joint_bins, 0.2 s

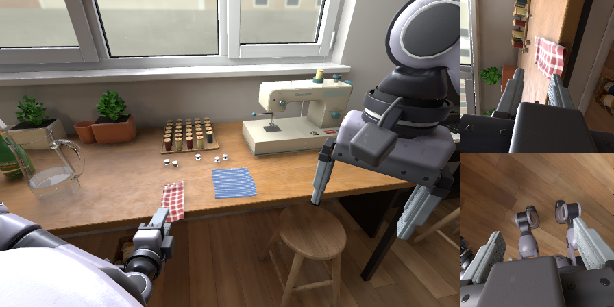R joints 96 -1 -66 79 92 -115 82, 403 27 1015, 0 0 -100, 0 -100 0, 94. L joints 13 73 -71 134 -39 -99 25, 348 409 793, 79 57 -21, -16 -13 -98, 36. Torso joints 281. Camera 132 51 1228, 70 49 -52, 57 -82 0

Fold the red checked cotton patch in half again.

128 128 128 128 128 128 128 255 126 127 128 128 127 122 128 96 128
